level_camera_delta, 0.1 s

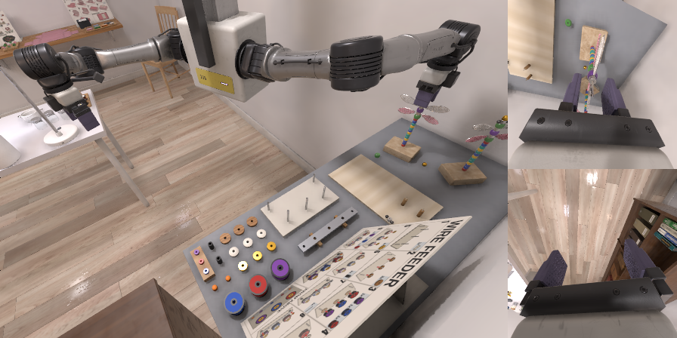R -557 363 601, 0 100 0, 79 0 -61, 94. L 488 428 654, 0 100 0, 75 0 66, 35. Base. Camera 1450, -7 72 69, 100 10 0

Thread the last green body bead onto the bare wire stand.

R500500500 L491463497 B500500500
